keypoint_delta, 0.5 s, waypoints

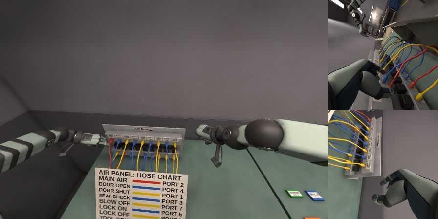R 177 401 330, 25 92 31, -65 -8 75, 17, tips 12 18 104, 13 60 105, 5 36 62, -8 34 55. L -349 531 392, 27 91 30, -96 28 4, 27, tips 12 -12 104, 13 -67 105, 5 -37 62, -8 -34 55. Base. Camera 1592, 0 58 82, 100 0 0

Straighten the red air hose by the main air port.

R500500500497500503503500496t500500500i500500500m500500499r500500499 L516440485466502500477505520t500504500i500497501m500500499r500500500 B500500500
